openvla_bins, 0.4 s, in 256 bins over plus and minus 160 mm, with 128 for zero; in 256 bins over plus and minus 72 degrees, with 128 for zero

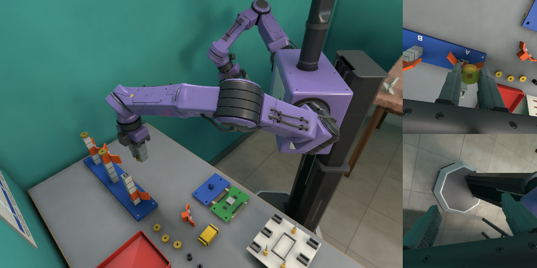R 179 -207 1111, 53 67 51, 81 -24 -53, 94. L -205 70 787, 5 77 64, 80 36 -49, 27. Base. Camera 758, -6 -76 -64

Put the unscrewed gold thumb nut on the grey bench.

128 128 128 128 128 128 255 149 145 168 132 187 177 0 128 128 128
